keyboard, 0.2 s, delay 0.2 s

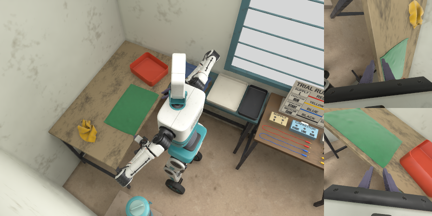R -62 1750 1190, -69 72 12, -4 -20 98, 37. L -273 1763 798, -41 71 57, -66 -67 35, 28. Base. Camera 2596, -4 85 52, 100 4 0

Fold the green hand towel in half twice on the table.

R> d1 f2 w1 i6 q5 z6 L> z4
